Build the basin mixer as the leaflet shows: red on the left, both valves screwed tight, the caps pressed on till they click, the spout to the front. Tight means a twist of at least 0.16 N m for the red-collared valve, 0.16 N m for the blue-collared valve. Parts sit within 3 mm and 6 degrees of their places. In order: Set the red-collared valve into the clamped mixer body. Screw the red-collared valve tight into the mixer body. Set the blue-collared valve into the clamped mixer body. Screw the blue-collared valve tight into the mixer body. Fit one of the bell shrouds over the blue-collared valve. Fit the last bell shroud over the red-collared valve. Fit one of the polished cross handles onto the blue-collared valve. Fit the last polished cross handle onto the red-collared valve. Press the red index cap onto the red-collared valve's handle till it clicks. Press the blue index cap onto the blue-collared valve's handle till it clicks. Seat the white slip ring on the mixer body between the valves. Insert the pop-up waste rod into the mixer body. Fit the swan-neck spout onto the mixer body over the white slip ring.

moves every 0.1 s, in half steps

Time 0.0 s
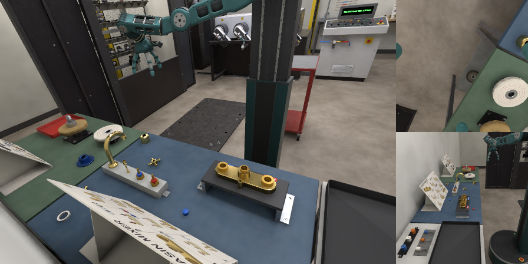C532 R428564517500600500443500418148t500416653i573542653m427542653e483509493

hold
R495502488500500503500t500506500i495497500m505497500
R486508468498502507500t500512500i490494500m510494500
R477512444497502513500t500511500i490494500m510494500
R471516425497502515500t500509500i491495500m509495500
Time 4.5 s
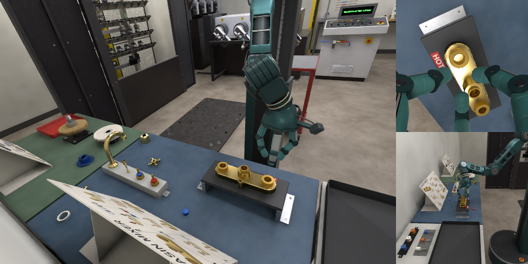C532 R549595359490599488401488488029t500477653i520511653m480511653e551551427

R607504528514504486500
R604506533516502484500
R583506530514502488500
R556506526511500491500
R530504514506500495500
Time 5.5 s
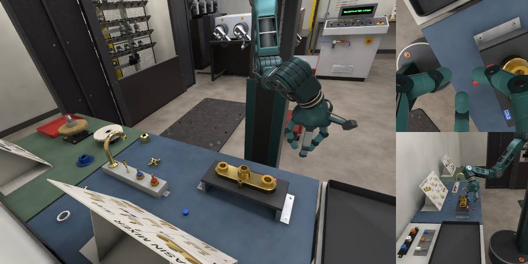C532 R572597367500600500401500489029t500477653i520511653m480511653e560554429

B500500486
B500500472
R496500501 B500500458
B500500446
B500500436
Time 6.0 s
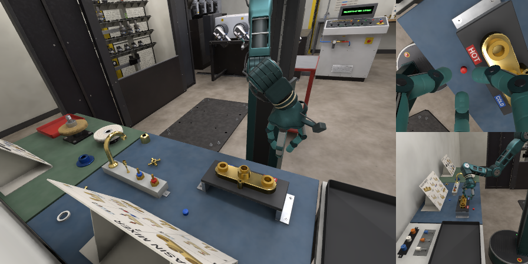C532 R553597369499600500400499503029t500477653i520511653m480511653e552554432

B500500430
R498500501 B500500425
B500500424
B500500425
B500500429
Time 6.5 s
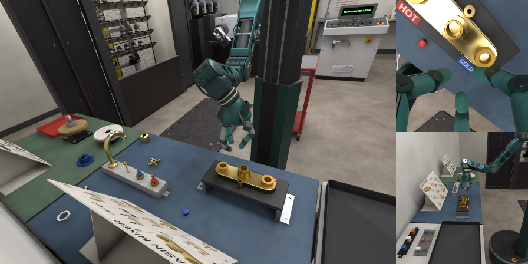C532 R519597381500600500405500530029t500477653i520511653m480511653e535554441

B500500435
B500500444
B500500455
B500500468
R503500497 B500500482
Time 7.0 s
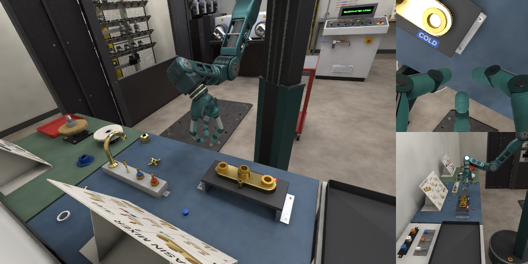C532 R499597392500600500411500546029t500477653i520511653m480511653e525554450

B503500494
R503500497 B512500500
B525500500
B539500499
B550500498
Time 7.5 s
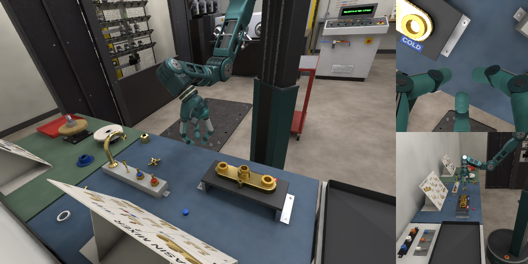C532 R489597388499600500412499547029t500477653i520511653m480511653e516554447

B558500497
B562500496
B562500496
B557500496
B549500497
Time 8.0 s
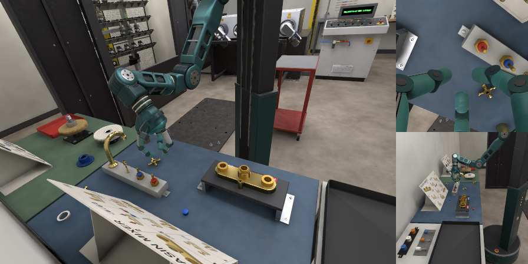C532 R456598378500600500412500548029t500477653i520511653m480511653e485554436

B539500498
B526500498
B512500499
hold
hold
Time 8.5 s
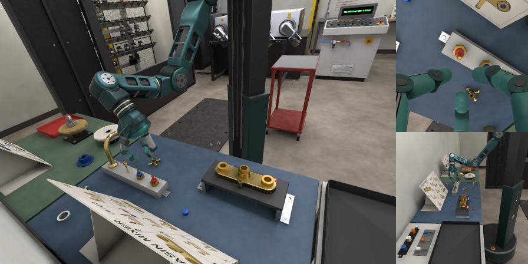C532 R447597375500600500412500548029t500477653i520511653m480511653e474554433

hold
hold
hold
R496510501
R500518506
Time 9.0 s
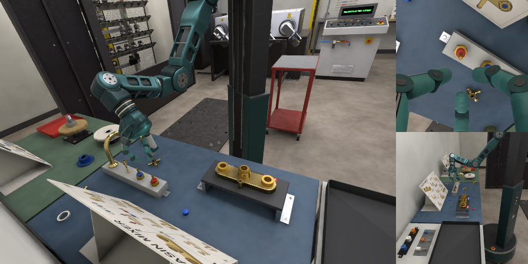C532 R447599375500600500412500548029t500477653i520511653m480511653e474555433

R503534510
R502546509500502500500
R500544506
R497534500
R497518500
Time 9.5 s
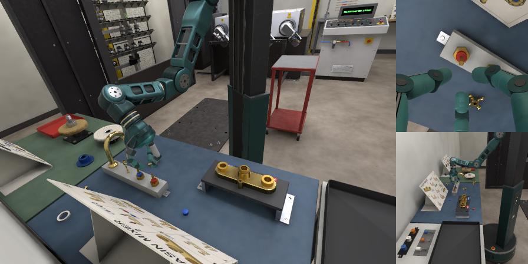C532 R447608377500600500413500549029t500477653i520511653m480511653e475556435

hold
R501498502498500501500
R503498500
hold
R500504500t500503500i497498500m503499500
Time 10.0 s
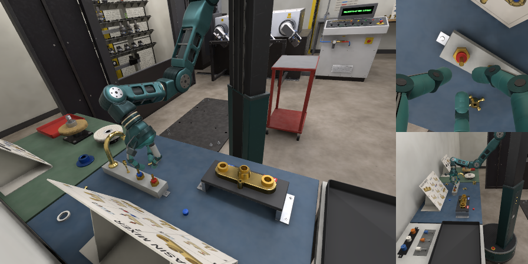C532 R448608377499600500413500549029t500477653i520511653m480511653e476557435

R500518497t500505500i495497500m504497500
R500534494t500505500
R502548493t500505500i495497500m505497500
R502556496t500505500i495497500m505497500
R502548499t500505500i495497500m505497500
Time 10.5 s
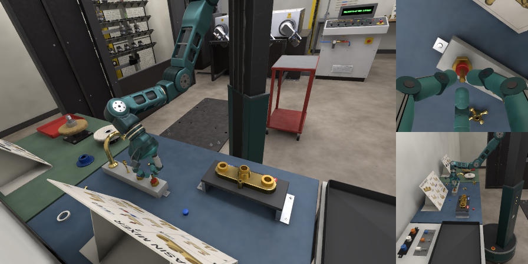C532 R448620376500600500413500549013t500485653i513507653m487508653e476556434

R500532500t500505500i495497500m505497500
R500516500t500505500i495497500m505497500
Rt500505500i495497500m505497500
Rt500505500i499499499m501499499
Rt500503498i494497497m506497497
Rt500506496i490494494m510494494
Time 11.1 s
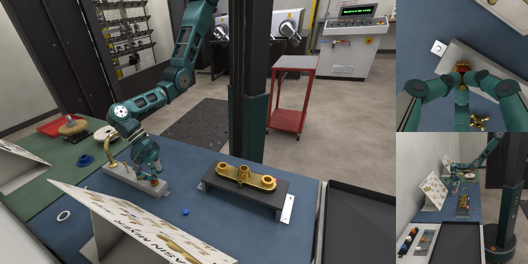C532 R448622376499600500413500549005t500490654i510506654m490506653e475556434

Rt500508494i486492491m513492492
Ri487493492
hold
R500492500t500508496
R500484500
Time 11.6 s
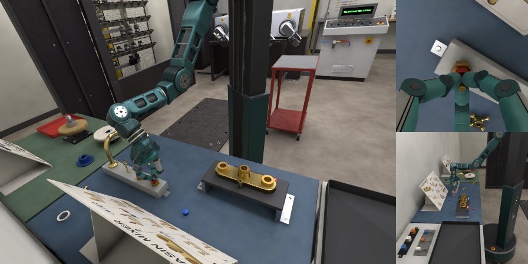C532 R448622376499600500413500549003t500490652i508505653m491505653e475556434

R500476500
R503472497
R518462487500492500500
R536452475500484500500
R559454461500478500500
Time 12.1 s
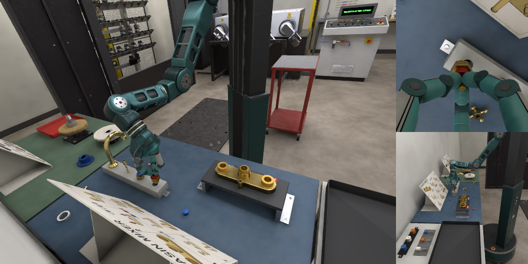C532 R452613373499600499410500544003t500490652i508505653m491505653e477556433

R578460456502474499500
R589466457502472499500
R593470461500474500500
R595474464500474500500
R596478469500474500500
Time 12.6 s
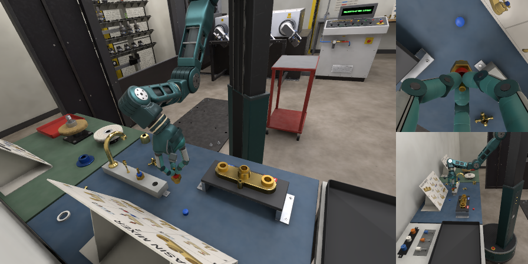C532 R475605362499600500402499521003t500490652i508505653m491505653e486555425

R597478473499474498500
R599480477500474497500
R600480479502472499500
R601482480500472500500
R601484486499474498500
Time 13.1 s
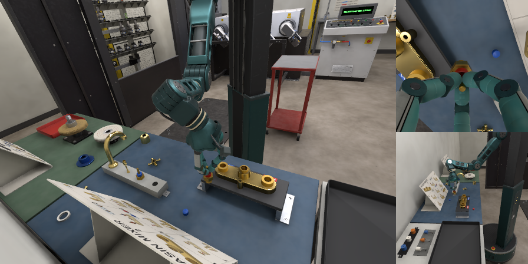C532 R501599356499600500400499496003t500490652i508505653m491505653e497552419

R602484490499474498500
R601484493500474500500
R604486496500474500500
R603490502502474499500
R602492506502474499500
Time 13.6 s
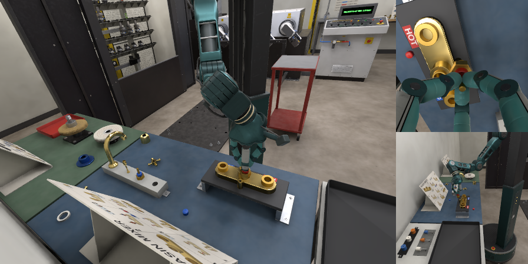C532 R529596354499600500404499472003t500490652i508505653m491505653e510549414

R588494512499476498500
R574498516499480498500
R542508512
R514518504
R498516501
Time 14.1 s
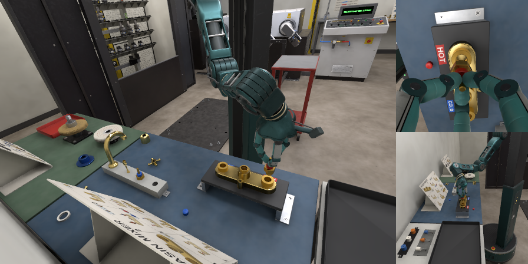C532 R545597357499600500409499459003t500490652i508505653m491505653e518549414

R497506500
R499500498500498500500
hold
hold
R503510503498500501500
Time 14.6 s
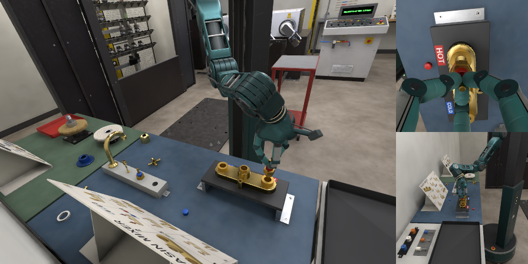C532 R544598356499600500409499458003t500490652i508505653m491505653e518548414

R503522503495500504500
R503526503
R500520500
R498516501
R498514501
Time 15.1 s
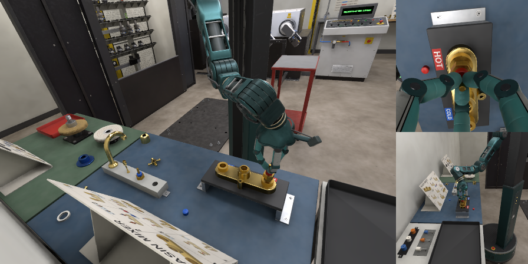C532 R545604357498600498409497458003t500490652i508505653m491505653e519550415

hold
R500502500
hold
hold
R502500499500548497500t500512494i483490489m517489489
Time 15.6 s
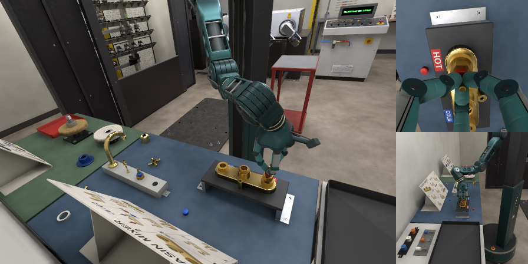C532 R544605357498600498408497461003t500491652i508505653m491505653e519550416

R500500500502594496500t500514492i479488485m521488485
R500500500502612496500m521487485
R500500500500614497500t500514492
R501500502499616498500
R501500502497612500500
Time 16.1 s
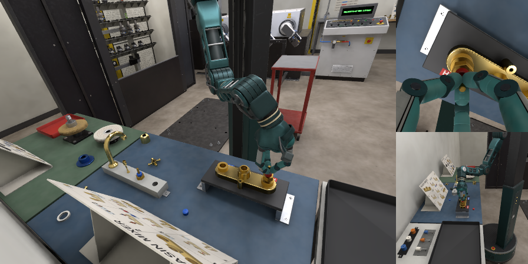C532 R544605357499600501420499559002t500491652i508505653m491505652e517560429

R501498502497600500500
R503498500497584500500
R503498500497550500500
R503498500500518500500
hold
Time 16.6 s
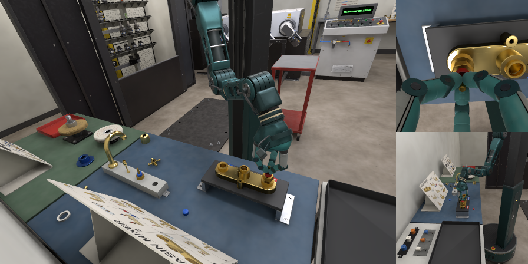C532 R544605357500600500458500591002t500491652i508505653m491505652e519563434

hold
R503498500498494501500t500511494i484491489m516490489
R503498500498490501500t500504498i494497497m506497497
R503498500500486500500t500499500i501500500m499500500
R503500500500476500500t500499500m499501500
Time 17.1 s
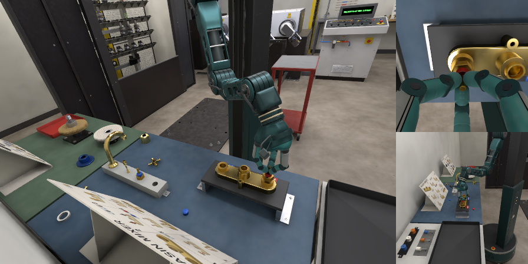C532 R544605357500600500451500587005t500490652i510506653m490506653e519563434

R501500502501444502500t500498500i501500500m498501500
R500500503501408502500t500498500i501500499m498501500
R500500500502390499500t500494500i505503499m495503500
R499504498502392499500t500489500i510506499m491505500
R499514498500416500500t500486501i515508499m488507500
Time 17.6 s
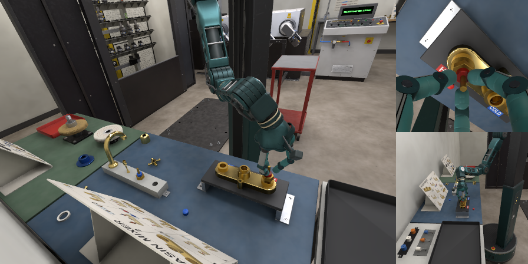C532 R545606357499600500402499522021t500481652i517510652m484509653e517558426

R500526500500444500500t500489500i510506500
R498530501502460499500i505503500
R500526500502458499500
R499516498500432500500i499500500
R499504498500408500500
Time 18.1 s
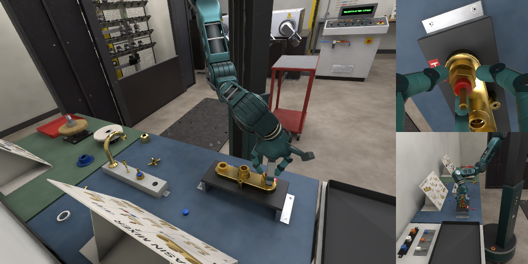C532 R544612357500600500405499469038t500473652i524514652m476514653e517552418

R500498500500418500500
R502498499500446500500
R500500500500474500500
hold
hold
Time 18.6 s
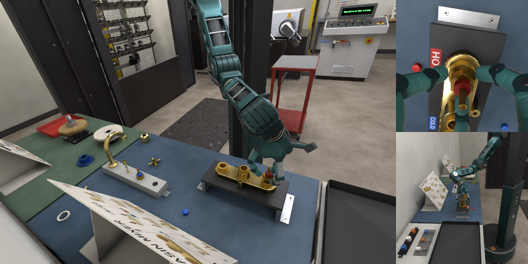C532 R544612357500600500421500439038t500473652i524514652m476514653e519545411

hold
R499500498500504500500t500502500i498499500m503498499
R500500497500510500500t500508500i493496500m508495499
R499500498500516500500t500511500i490494500m510494500
R500500500500526500500t500503499i496498498m504497498
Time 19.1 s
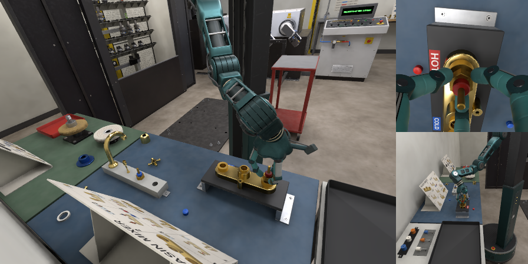C532 R544611357500600500416500446025t500479653i518510653m481511653e519546412

R500502500500558500500t500504497i494496496m508495495
R500502500500594500500t500508495i490494493m513493492
R500500500500610500500t500505497i495497497m508495496
R501498502497614500500t500506497i494497497m509495496
R501498502497614500500t500507497i493496497m510494495
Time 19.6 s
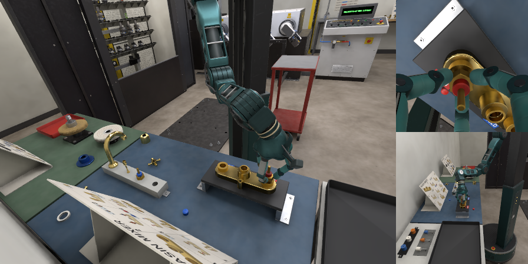C532 R544612357499600500405499531024t500479651i517510651m482510651e517558425

R501498502499614498500t500508497i491495496m511493494
R502498499500614500500
R502498499498606501500
R502496499497566500500m511493495
R503496497497524500500m511493495
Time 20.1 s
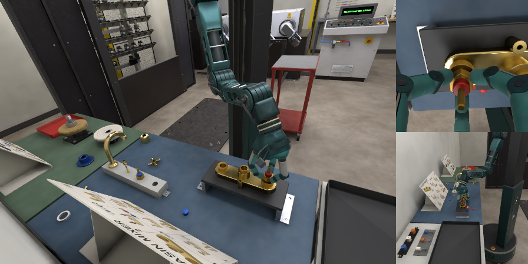C532 R544612357500600500457500590024t500479651i517510651m482510651e519564436

hold
hold
R502498499500494500500t500506498i493496497m509494496
R502498499501490502500t500502499i498499499m503498499
R502498499501486502500t500499500i501500500m499500500
